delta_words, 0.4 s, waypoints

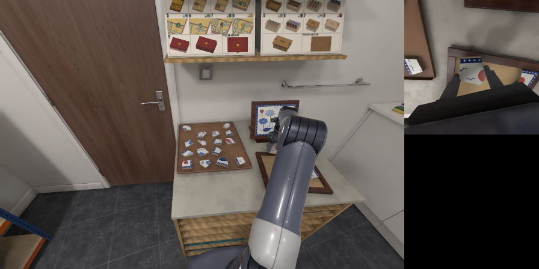R 398 587 593, 0 100 0, 92 0 40, 58. Base. Camera 1492, 0 63 77, 100 0 0

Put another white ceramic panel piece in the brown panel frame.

R right 85 down 9 near 23 cw 12 close 10 B500500500
